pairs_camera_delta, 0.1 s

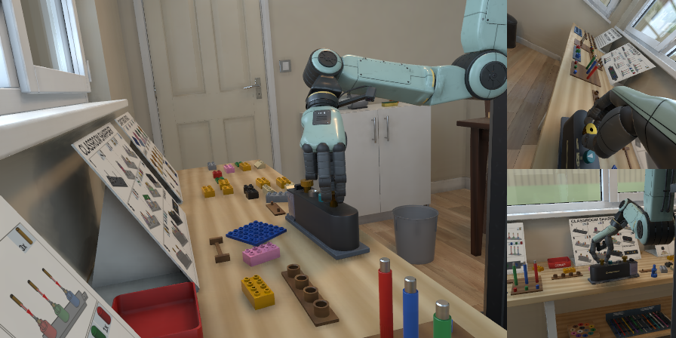R 154 43 759, 9 97 21, -24 23 -94, 17, tips 20 39 148, 31 74 149, 8 75 149, -13 52 68. Base. Camera 325, -9 -97 -21

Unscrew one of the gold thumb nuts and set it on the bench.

position x=-1 y=-1 z=-1 rotation rx=-1.2 ry=-8.9 rz=-2.3 grip=-15 thumb thumb_x=+1 thumb_y=+33 thumb_z=-14 index index_x=-3 index_y=-15 index_z=-6 middle middle_x=+0 middle_y=-16 middle_z=-7 ring ring_x=+0 ring_y=-1 ring_z=+0 | base forward=+0 left=+0 turn_left=+0.0
